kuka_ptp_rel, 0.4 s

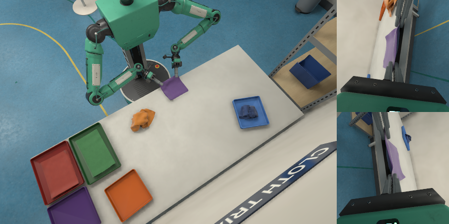R joints 42 35 -103 130 -37 -72 7, 407 -3 802, 82 47 -32, 37 0 93, 3. L joints 38 59 -99 135 -45 -54 15, 407 133 801, 82 -47 -33, -37 0 -93, 4. Torso joints 595. Base. Camera 1021 -304 2015, -31 18 -94, 53 85 -1

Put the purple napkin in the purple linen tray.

R: PTP_REL {A1 8.38, A2 0.68, A3 6.17, A4 3.53, A5 24.61, A6 0.82, A7 -2.38}
R: GRIP(0.0)
L: PTP_REL {A1 13.04, A2 1.25, A3 1.58, A4 3.81, A5 30.21, A6 2.14, A7 -7.79}
L: GRIP(3.4)
SET_torso({t1 0.8})
